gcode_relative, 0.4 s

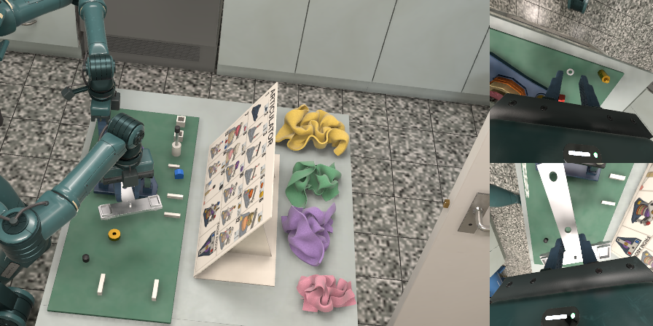R 476 -132 162, 0 0 -100, 93 37 0, 30. L 363 173 51, 0 0 -100, -9 100 0, 32. Base. Camera 672 -1226 1543, 4 66 -75, 99 6 10

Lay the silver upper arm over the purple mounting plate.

T1 G91 G1 X-14.0 Y41.2 Z2.8 A0.2 B0.3 C-14.8 S1.2
